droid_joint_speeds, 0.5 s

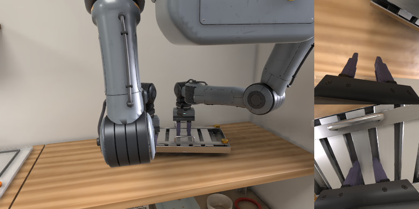R joints 13 -7 -28 76 15 -91 30, 462 -36 54, -1 0 -100, 27 96 0, 33. L joints -24 0 -8 121 -27 -98 -149, 273 164 91, -1 0 -100, -5 -100 0, 46. Torso joints 728. Base. Camera -473 260 458, 95 -18 -26, -19 -98 -3

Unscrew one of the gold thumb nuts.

[-0.08, 0.03, -0.11, 0.11, -0.03, -0.02, -0.02, 0.84, 0.00, 0.00, 0.00, 0.00, 0.00, 0.00, 0.00, 0.52, 0.000, 0.000, 0.000, 0.000]
